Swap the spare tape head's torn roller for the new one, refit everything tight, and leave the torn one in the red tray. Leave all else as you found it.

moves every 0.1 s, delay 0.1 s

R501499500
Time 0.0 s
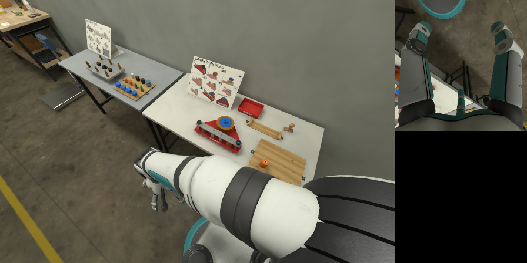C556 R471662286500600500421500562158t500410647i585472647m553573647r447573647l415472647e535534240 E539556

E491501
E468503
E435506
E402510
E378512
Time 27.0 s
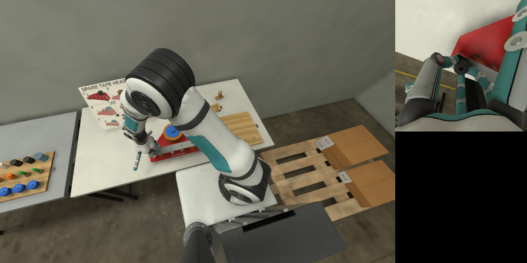C561 R438698322500600500598500480029t500479648i613463629m514519647r486519647l387464629e489550297 E485561

R502499499500489500500t500502499m499499500r501499500
R501499500501480500500t500519491i497501502m493490494r508490493l502500501
R501499500501471500500t500532480i494502505m486480485r515480485l504501504
R501499499500460500500t500539469i494502505m482472476r520473475l506502505
R502499499499452500500t500537470i494502505r520473476l506502505
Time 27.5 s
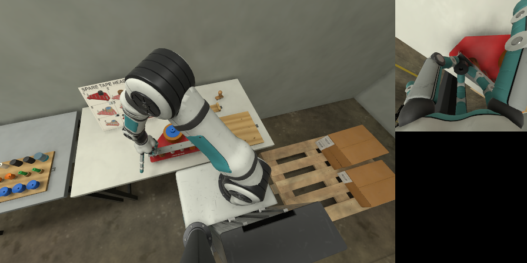C561 R438698322500600500598500518025t500480647i609465632m511517646r488517647l390464631e489550297 E485561

R502498500500450500500t500536471i494502505l506502505
R502498500500449500500t500536472i494502504r518473477l506502505
R502498499500449500500i494502504m483473478l506502504
R502498500500449500500i494502504l506502504
R502498500500448500500i493502504l506502504
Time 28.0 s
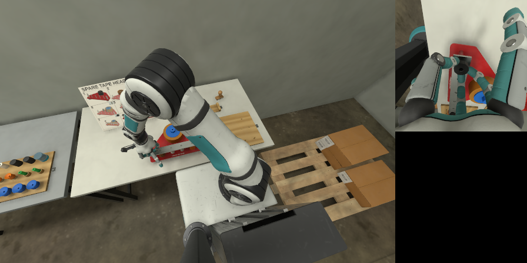C561 R438698322500600500533500594024t500480646i600468639m511517646r489517646l400468639e489550297 E485561

R502498500500448500500i494502504l507502504
R502498500500449500500i494502504m483472477r518472477
R502498500500449500500i495502503
R501499499500449500500i495502503l504501502
R501499499500449500500
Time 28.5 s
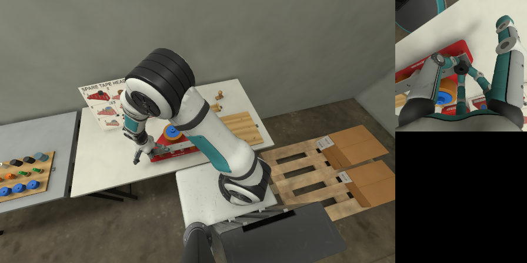C561 R438698322500600500441500581024t500481646i592470644m512517646r488517646l407470643e489550297 E485561

R502498500500448500500
R502499500500448500500l502501501
R502499499500449500500
R502498499500449500500
R502499499500449500500
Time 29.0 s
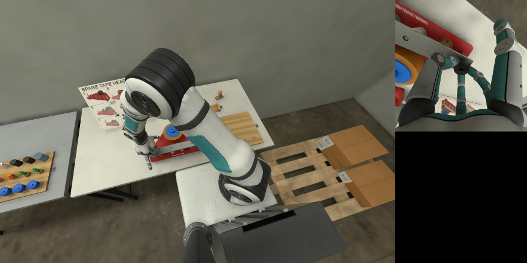C561 R438698322500600500400500496024t500481646i590471645m511517646r488517646l410471645e489550297 E485561

R502499499500449500500
R502499499500448500500m484471477r517471477l501500500
R502499499500448500500
R502499499500449500500
R502499499500449500500
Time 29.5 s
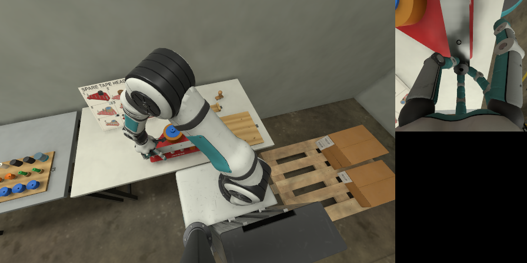C561 R438698322500600500439500421024t500481646i590471645m511517646r488516646l411471645e489550297 E485561

R502499499500449500500
R502499499500448500500
R502499499500448500500
R502499499500449500500
R502499499500449500500
